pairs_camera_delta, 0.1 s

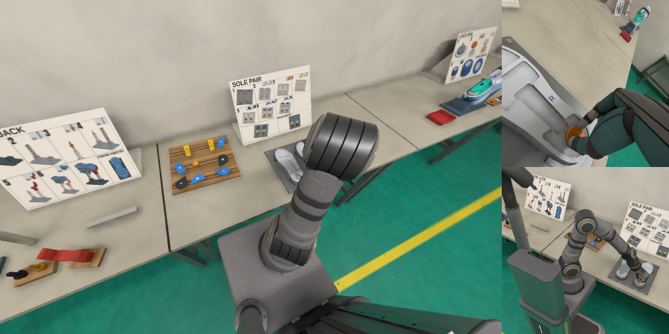R 313 -4 742, -10 54 84, 91 -29 30, 7, tips 13 25 105, 13 52 105, 6 37 57. Base. Head -23 54. Camera 642, 0 -58 -81

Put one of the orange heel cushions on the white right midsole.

position x=+0 y=+2 z=+2 grip=-7 thumb thumb_x=+1 thumb_y=+5 thumb_z=-1 index index_x=+0 index_y=-4 index_z=-1 middle middle_x=+0 middle_y=+0 middle_z=+0 | base forward=+0 left=+0 turn_left=+0.0
